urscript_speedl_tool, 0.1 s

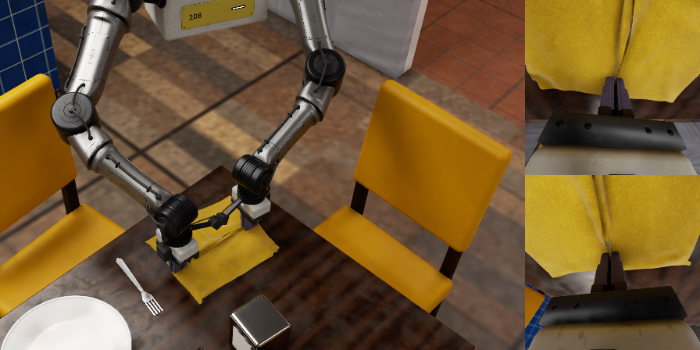R -122 1339 1011, 0 100 0, 67 0 -74, 2. L 45 1339 1148, 1 100 0, -59 0 81, 2. Base. Camera 2103, 4 71 70, 100 -6 0

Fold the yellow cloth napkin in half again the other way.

speedl(in_tool([0.004, -0.004, -0.041, 0.00, 0.00, 0.00]), a=5) # right
rq_move(249) # right
speedl(in_tool([0.001, 0.001, -0.040, 0.00, 0.00, 0.00]), a=5) # left
rq_move(247) # left
set_base([0.000, 0.000, 0.00])
